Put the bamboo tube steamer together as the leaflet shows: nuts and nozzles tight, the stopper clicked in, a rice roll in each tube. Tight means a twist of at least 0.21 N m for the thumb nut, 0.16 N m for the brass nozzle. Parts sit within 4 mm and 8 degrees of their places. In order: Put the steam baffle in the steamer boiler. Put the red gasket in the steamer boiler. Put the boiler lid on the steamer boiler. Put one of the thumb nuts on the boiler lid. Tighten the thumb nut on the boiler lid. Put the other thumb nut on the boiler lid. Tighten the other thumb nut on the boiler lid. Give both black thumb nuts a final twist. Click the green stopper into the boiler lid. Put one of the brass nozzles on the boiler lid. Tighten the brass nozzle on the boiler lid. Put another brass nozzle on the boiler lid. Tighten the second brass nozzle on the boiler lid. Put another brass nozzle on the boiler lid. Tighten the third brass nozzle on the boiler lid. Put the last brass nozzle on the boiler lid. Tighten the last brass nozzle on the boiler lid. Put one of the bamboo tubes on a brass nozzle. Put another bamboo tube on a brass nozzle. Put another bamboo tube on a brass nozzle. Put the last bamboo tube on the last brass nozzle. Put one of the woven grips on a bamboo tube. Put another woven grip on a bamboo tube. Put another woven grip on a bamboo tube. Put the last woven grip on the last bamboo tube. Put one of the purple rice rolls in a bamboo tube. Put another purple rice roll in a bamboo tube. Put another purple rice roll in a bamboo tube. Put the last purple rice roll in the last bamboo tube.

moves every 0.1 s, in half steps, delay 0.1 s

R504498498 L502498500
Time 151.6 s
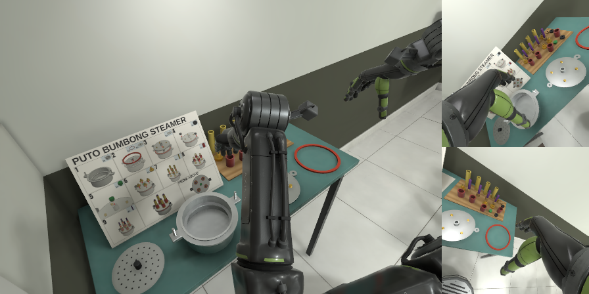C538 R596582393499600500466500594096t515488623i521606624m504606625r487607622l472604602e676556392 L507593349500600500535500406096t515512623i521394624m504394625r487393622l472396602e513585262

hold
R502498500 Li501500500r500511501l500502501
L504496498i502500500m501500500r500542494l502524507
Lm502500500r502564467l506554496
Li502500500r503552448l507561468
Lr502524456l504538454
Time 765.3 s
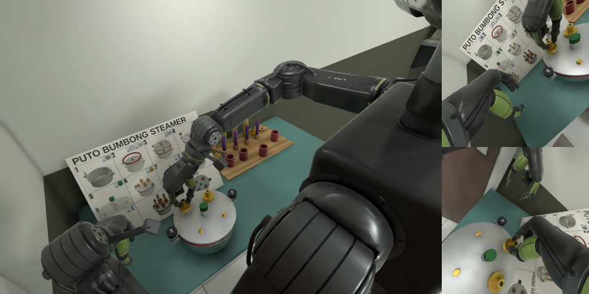C538 R466630351500600499414500450004t515535624i515561625m507545563r490543556l478542551e547566408 L438626315500600500536500407041t515481624i523425625m506425625r490460566l478461560e485633265

R504500498
hold
hold
hold
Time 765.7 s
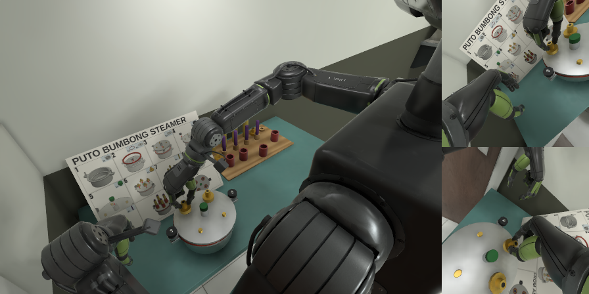C538 R466630351500600499414500450004t515535624i515561625m507545563r490543556l478542551e546566407 L438626315500600500536500407041t515481624i523425625m506425625r490460566l478461560e485633265

hold
R504498498
hold
R504500498
R504500498
R504500498
R504500500
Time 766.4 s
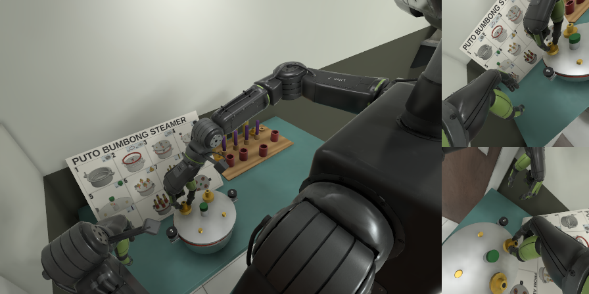C538 R466631350500600499414500450004t515535624i515561625m507545563r490543556l478542551e546566407 L438626315500600500536500407041t515481624i523425625m506425625r490460566l478461560e485633265

R504502500
Re496498496
R502500500 Le496502502
R502500500
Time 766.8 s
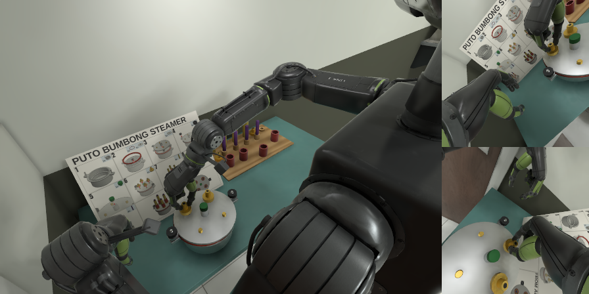C538 R466632350501600499414500449004t515535624i515561625m507545563r490543556l478542551e546566407 L438625315500600500536500407041t515481624i523425625m506425625r490460566l478461560e485633265

hold
R504498500
R504500500
R504500500
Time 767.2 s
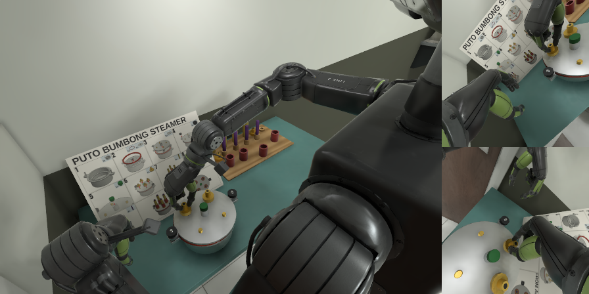C538 R466632350500600499414500450003t515535624i515561625m507545563r490543556l478542551e546567407 L438625315500600500536500407041t515481624i523425625m506425625r490460566l478461560e485633266

R502502500
R502504498
R504496500
hold
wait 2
